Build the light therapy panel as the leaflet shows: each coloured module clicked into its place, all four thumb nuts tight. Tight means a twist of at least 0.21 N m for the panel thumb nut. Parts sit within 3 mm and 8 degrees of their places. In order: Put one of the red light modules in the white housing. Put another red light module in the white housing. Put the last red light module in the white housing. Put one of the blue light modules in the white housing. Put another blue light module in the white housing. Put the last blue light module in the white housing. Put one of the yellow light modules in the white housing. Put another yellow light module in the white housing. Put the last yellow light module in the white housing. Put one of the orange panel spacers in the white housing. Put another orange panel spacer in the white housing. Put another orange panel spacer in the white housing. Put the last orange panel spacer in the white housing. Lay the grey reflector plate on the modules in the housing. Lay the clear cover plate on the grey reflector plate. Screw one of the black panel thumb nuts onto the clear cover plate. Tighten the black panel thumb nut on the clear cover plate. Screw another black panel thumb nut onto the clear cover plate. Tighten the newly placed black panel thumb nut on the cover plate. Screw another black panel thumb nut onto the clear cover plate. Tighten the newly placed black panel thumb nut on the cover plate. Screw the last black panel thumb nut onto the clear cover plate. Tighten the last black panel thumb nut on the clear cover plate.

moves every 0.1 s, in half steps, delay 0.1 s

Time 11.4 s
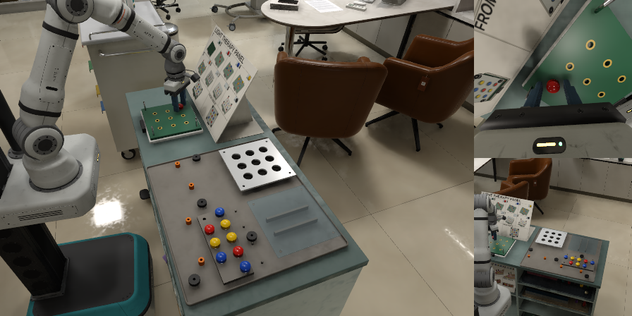C542 R441688530501600499462500408042e389573484

R502448496
R505428477
R511426454
R517452423
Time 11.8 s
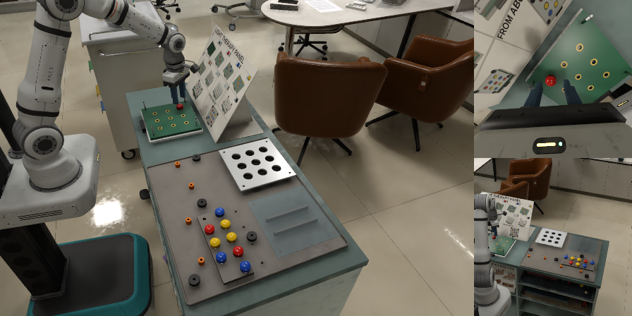C542 R442674525501600499462500408042e383569477

R523484403
R524502398
R524506400
R526504398
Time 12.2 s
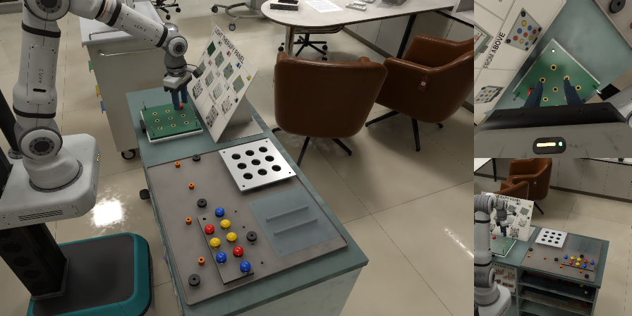C542 R448672504501600500462500408042e381566467

R526504396
R526502396
R526502398498498500500
R528504398
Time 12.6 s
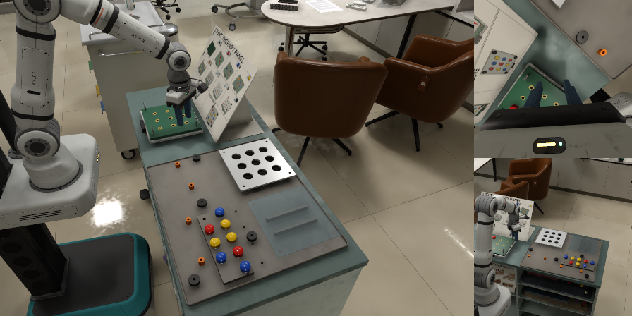C542 R453673484501600500462500408042e381565462

R530506398
R528508396
R526510394
R528506394
